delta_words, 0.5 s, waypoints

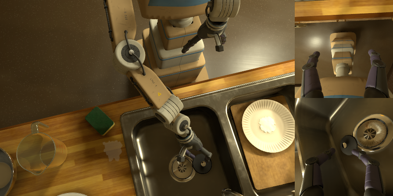R 205 951 17, 45 76 -47, -76 60 24, 43, tips 0 -31 146, 0 29 146. L 210 786 413, 0 100 0, -97 0 -24, 126, tips 0 75 146, 0 -74 147. Camera 1807, 0 96 26, 100 0 0

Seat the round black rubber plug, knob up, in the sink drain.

R right 12 down 1 near 11 tipnear 21 ccw 27 tipleft 17 close 1t500500500i500500500 L right 0 tipaway 0
